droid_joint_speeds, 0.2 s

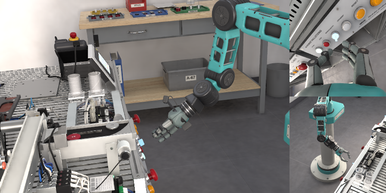R joints 63 74 101 -49 -17 59, 457 -363 739, 80 2 -60, -36 -79 -50, 22, tips 0 -20 122, 19 17 123, 0 17 123, -19 17 123. Camera 628 811 1345, -11 -93 -36, -99 14 -7

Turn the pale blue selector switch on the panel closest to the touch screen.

[0.07, 0.16, -0.08, -0.29, -0.14, -0.33, 0.79, 0.000, 0.000, 0.000, 0.000, 0.000, 0.000, 0.000, 0.000, 0.000, 0.000, 0.000, 0.000]
